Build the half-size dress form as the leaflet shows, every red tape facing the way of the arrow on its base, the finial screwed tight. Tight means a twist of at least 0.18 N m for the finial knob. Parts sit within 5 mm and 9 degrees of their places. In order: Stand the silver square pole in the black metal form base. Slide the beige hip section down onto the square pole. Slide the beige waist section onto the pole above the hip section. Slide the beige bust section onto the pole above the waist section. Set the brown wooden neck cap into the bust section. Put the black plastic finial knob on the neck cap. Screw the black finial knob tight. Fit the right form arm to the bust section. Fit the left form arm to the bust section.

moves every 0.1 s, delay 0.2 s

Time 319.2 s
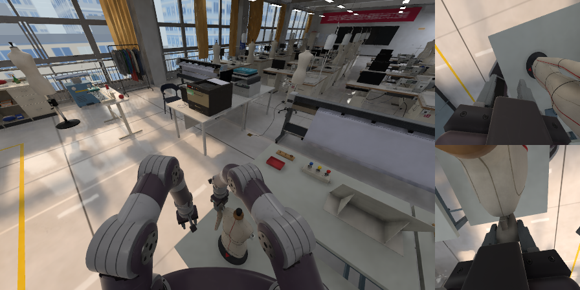C538 R505695360500600500431500428041e523584319 L466695335500600500595500532047e464571315

L502499498
hold
hold
hold
L502499498501502500500
L503499498501505500500
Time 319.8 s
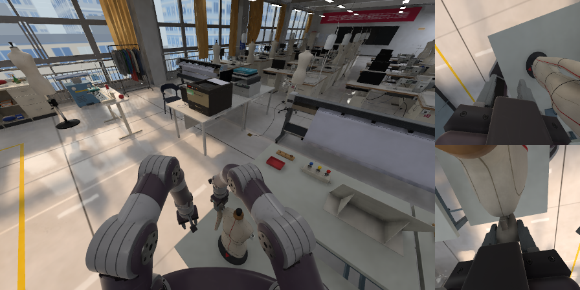C538 R505695360500600500431500428041e523584319 L467695335500600500595500532047e464571315

L503498498500508500500
L504498499500509500500
L504498499500509500500
L504498498500509500500
L504498498500510500500
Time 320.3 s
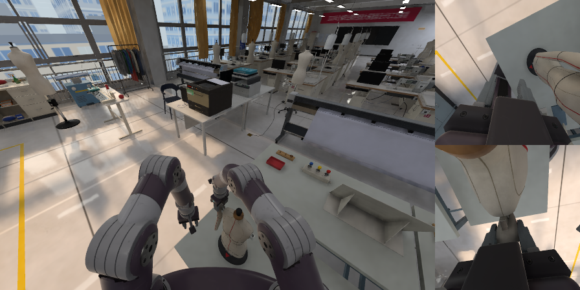C538 R505695360500600500431500428041e523584319 L468695335500600500598500520047e465570315

L504499498500509500500
L503499499500508500500
L502499499500506500500
L502499499
L501499499500501500500
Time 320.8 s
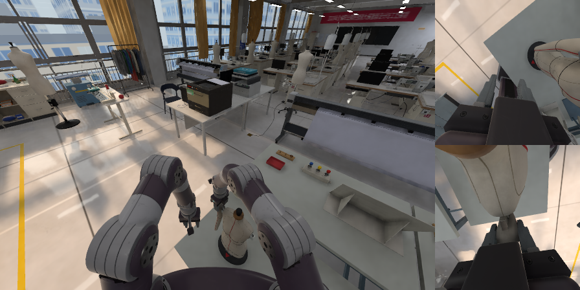C538 R505695360500600500431500428041e523584319 L470694335500600500600500503047e466570314

hold
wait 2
R500498499
R500498500
R500498500
R500499500500500501500
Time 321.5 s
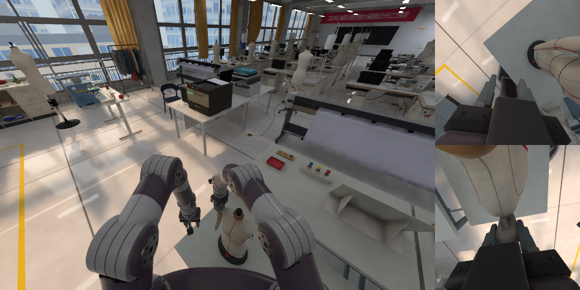C538 R505695360500600500431500428041e523584319 L470694335500600500600500501047e466570314

R500501499
R500502499
R500503499
R500503499
R501503499501500500500
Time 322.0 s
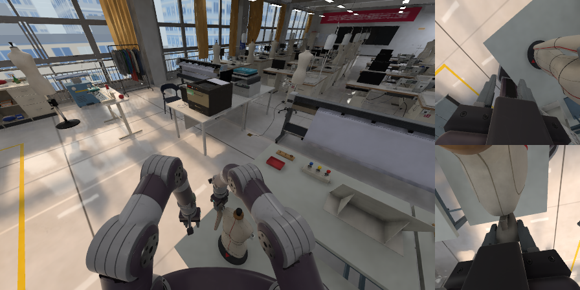C538 R505696361499600500431500428041e523585320 L470694335500600500600500501047e466570314

R501503498
R501503498
R500503499
R500503499
R500503499
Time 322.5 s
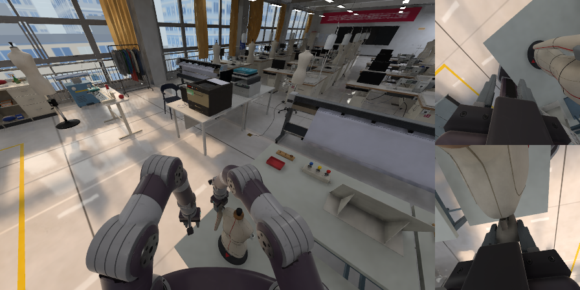C538 R505698361500600501431500428041e523586320 L470694335500600500600500501047e466570314

R501504499
R501503499
R500503499
R500503499
R500503499
